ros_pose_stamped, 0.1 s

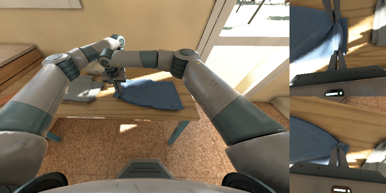R 593 173 47, 13 0 -99, -1 100 0, 7. L 733 167 47, -17 0 -99, -1 100 0, 6. Base. Head 0 49. Camera 134 1 527, 66 0 -76, 0 -100 0
right_pose: {position: {x: 0.5930, y: 0.1735, z: 0.0467}, orientation: {x: -0.007, y: 0.998, z: 0.000, w: 0.063}}
right_gripper: {position: 0.0068}
left_pose: {position: {x: 0.7332, y: 0.1675, z: 0.0475}, orientation: {x: 0.005, y: -0.996, z: 0.001, w: 0.085}}
left_gripper: {position: 0.0058}
base: {forward: 0.0000, left: 0.0000, turn_left: 0.000}
head: {pan: 0.001, tilt: 0.851}

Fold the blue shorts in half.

right_pose: {position: {x: 0.5929, y: 0.1733, z: 0.0536}, orientation: {x: -0.007, y: 0.998, z: 0.001, w: 0.062}}
right_gripper: {position: 0.0059}
left_pose: {position: {x: 0.7334, y: 0.1662, z: 0.0542}, orientation: {x: 0.005, y: -0.996, z: 0.000, w: 0.085}}
left_gripper: {position: 0.0049}
base: {forward: -0.0002, left: 0.0000, turn_left: 0.000}
